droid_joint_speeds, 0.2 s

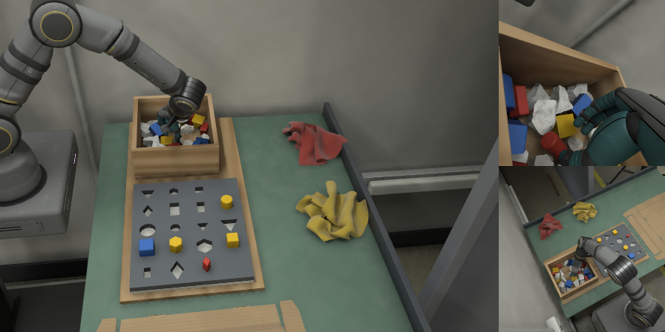R joints -20 33 -12 103 48 65 -145, 420 167 80, 12 6 -99, -54 84 -2, 31, tips 13 18 104, 18 61 105, 3 61 105. Torso joints 505. Base. Camera 421 -851 897, 15 72 -67, 99 -16 5

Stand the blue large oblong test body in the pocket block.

[-0.01, 0.22, 0.05, -0.37, -0.07, 0.39, 0.25, 0.44, 0.000, -0.032, 0.000, 0.000, 0.032, 0.000, 0.000, 0.032, 0.000, 0.000, 0.000, 0.000, 0.00]
